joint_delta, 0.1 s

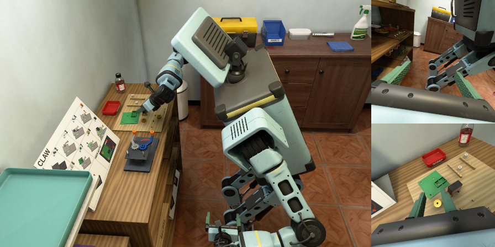R joints 122 40 -105 121 -140 95 109, 557 -222 951, 68 -35 -65, -44 -90 2, 37. L joints -16 32 20 110 -69 96 -107, 166 287 753, -8 -96 -27, -100 8 1, 110. Torso joints 404. Base. Camera 260 990 1839, 5 -77 -63, -100 -2 -4

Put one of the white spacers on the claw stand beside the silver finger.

R475502500419500530534500 L502499496492497501496500 T503
